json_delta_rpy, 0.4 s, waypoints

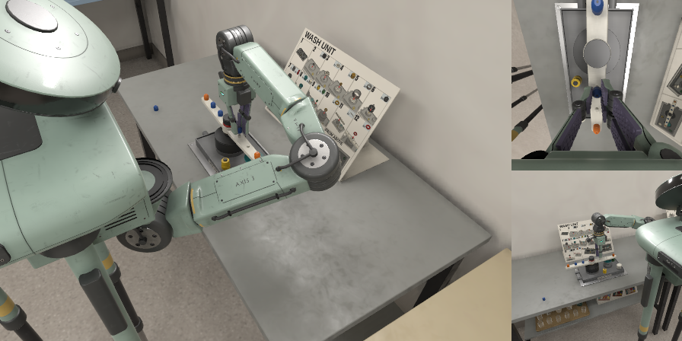R 554 215 149, 0 0 -100, 100 0 0, 14. Base. Camera 156 -573 824, 36 63 -69, 87 -50 0

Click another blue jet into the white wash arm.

{"arm": {"position": {"x": -1.0, "y": -1.7, "z": -6.0}, "rotation": {"roll": -0.2, "pitch": 0.1, "yaw": -0.3}, "grip": 0.07}, "base": {"forward": -0.1, "left": 0.0, "turn_left": 0.0}}
